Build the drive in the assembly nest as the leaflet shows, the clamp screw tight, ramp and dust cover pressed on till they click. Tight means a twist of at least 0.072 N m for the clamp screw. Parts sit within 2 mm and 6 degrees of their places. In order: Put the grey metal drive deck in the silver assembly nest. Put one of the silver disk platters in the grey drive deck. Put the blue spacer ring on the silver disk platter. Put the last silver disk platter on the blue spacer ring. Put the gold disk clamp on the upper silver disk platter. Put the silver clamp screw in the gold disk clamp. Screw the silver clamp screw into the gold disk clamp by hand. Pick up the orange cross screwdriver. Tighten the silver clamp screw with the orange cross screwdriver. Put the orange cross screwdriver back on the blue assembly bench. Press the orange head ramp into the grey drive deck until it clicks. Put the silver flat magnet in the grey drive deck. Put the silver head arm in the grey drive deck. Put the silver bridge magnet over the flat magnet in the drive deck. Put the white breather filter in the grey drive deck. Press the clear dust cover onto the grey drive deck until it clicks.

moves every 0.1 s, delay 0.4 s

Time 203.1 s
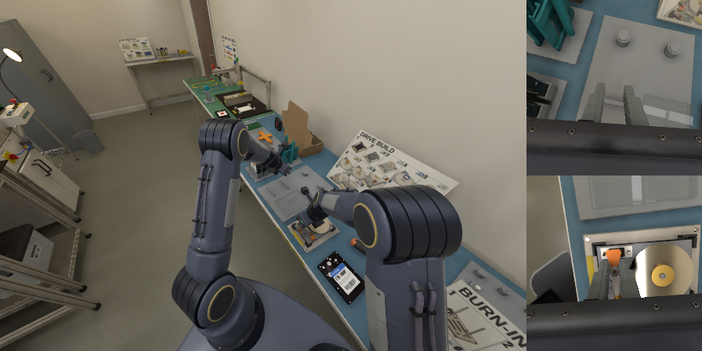C546 R542674347487597523586499551013e545558282 L530660412549577541565499424024e478561334

R501502500
R500503499
R500504498
hold
R501502499
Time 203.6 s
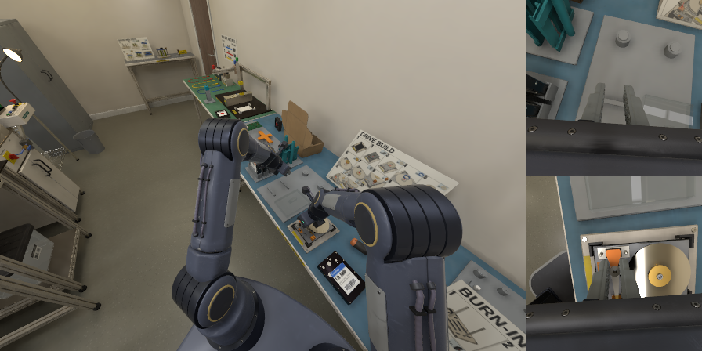C546 R543675347487597523586499551013e546559283 L530660412549577541565500424024e478561334

hold
hold
R501502499500500500500
R501506499
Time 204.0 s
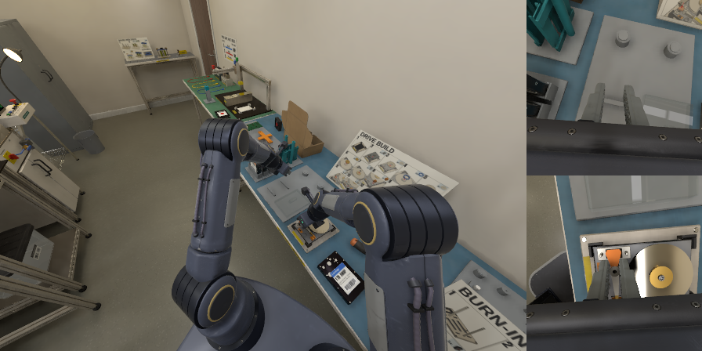C546 R543676347487597523586499551013e546559284 L530660412549577541565500424024e478561334

R501508499
R500507499
R500505499
hold
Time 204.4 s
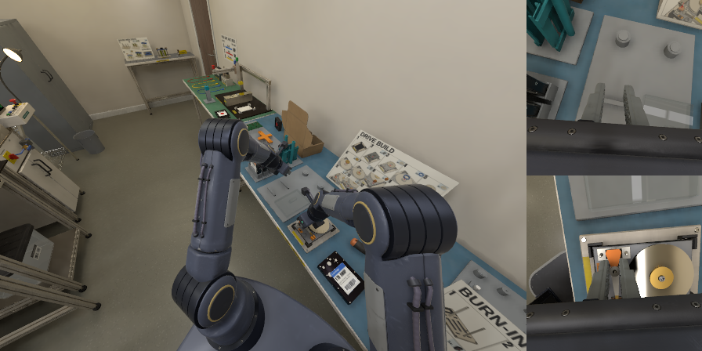C546 R543676347487597522586500551013e546560284 L530660412549577541565499424024e478561334

hold
R500502499500500500514
R500502499500500500507
hold
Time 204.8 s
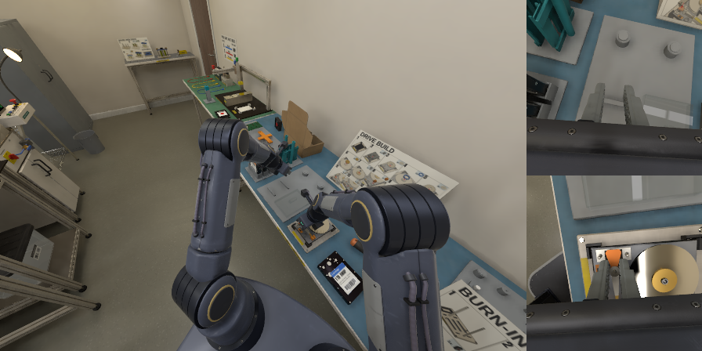C546 R543679348487597522586500551013e546561286 L530660412549577541565500424024e479561335

hold
hold
R501500499
hold
hold
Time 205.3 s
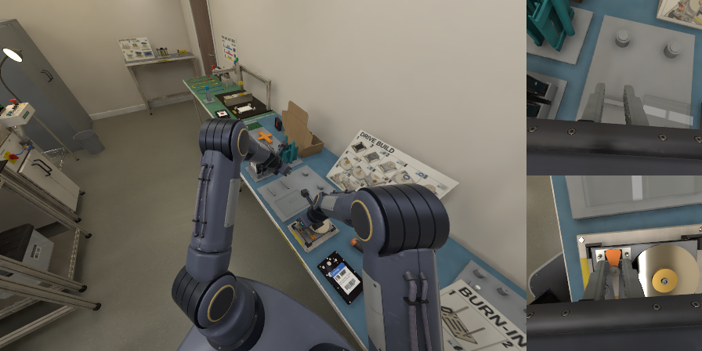C546 R543680348487597522586500551025e547561286 L530660412549577541565499424024e479561335

hold
hold
R500495498
R501489497500499500510
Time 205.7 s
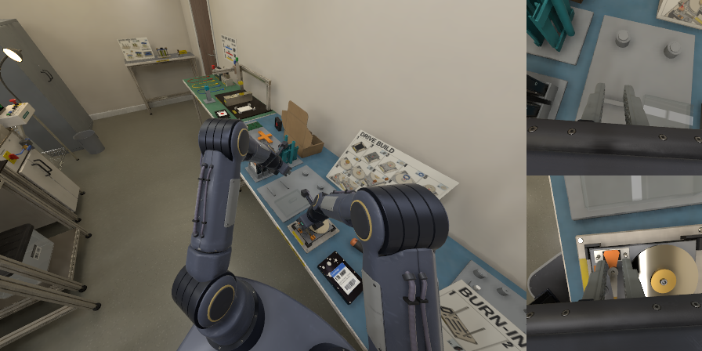C546 R543680348487597523586499551020e546561286 L530660412549577541565500424024e478561334

R506481497500498500500
R514477495500495500500
R530483493500490501500
R544493489500485500500
R552499487500482500500 L501499499
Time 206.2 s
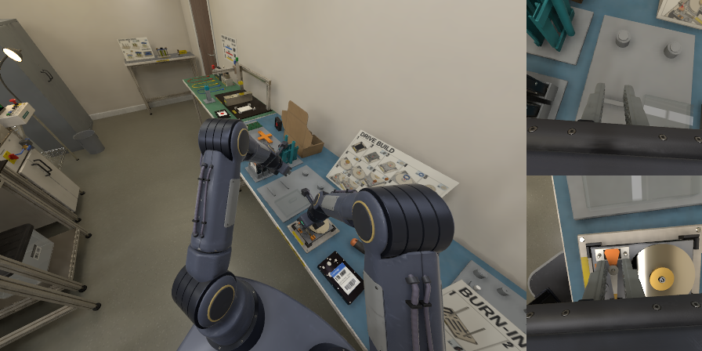C546 R544677347487597522586499551022e546560284 L530660412549577541565499424024e478561334

R553499485500480500500
R552499485500481500500
R552499484500481500500
R551499482500481500500
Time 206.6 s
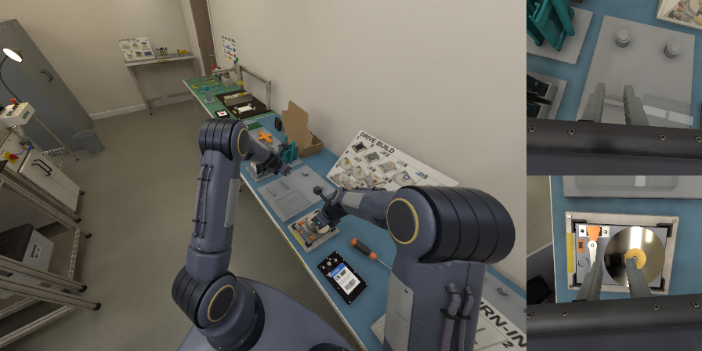C546 R557672344484597520576499565030e557556281 L530660412549577541565499424024e478561334

R550499481500481500500
R549499480500481500500
R549500479500481500500
R549500478500481500500
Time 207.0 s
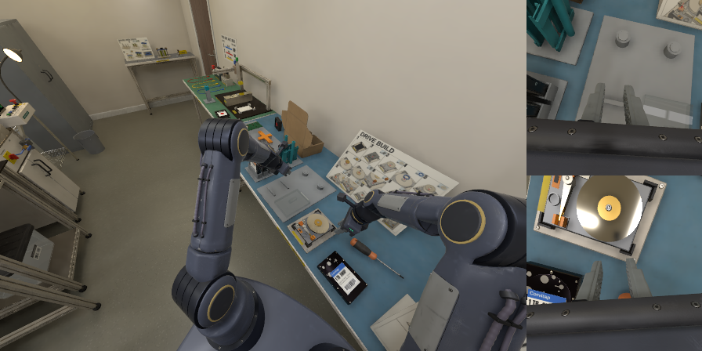C546 R576671339479597515559500581030e575557278 L530660412549577541565500424024e478561334

R548499477500481500500
R548499475500480500500
R547499475500481499500
R547500473500481499500
